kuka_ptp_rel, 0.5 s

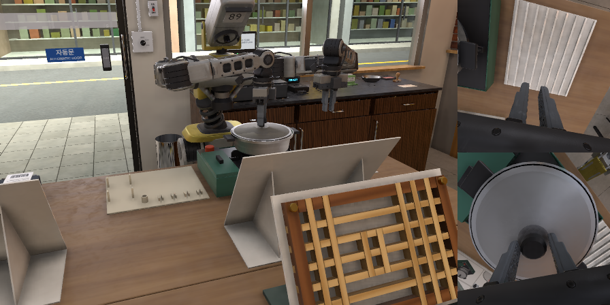R joints 97 6 -83 102 -81 96 -141, 328 53 200, 0 0 -100, -85 53 0, 43. L joints 98 74 -77 122 103 -106 49, 341 306 225, 0 0 -100, 1 100 0, 16. Torso joints 386. Base. Camera 1477 -443 564, -89 29 -36, 31 95 -1

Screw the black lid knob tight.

R: PTP_REL {A1 -0.94, A2 -0.12, A3 0.87, A4 -0.07, A5 -0.60, A6 0.91, A7 -18.17}
L: PTP_REL {A1 -0.05, A2 0.02, A3 -0.03, A4 0.03, A5 -0.05, A6 0.06, A7 -0.01}
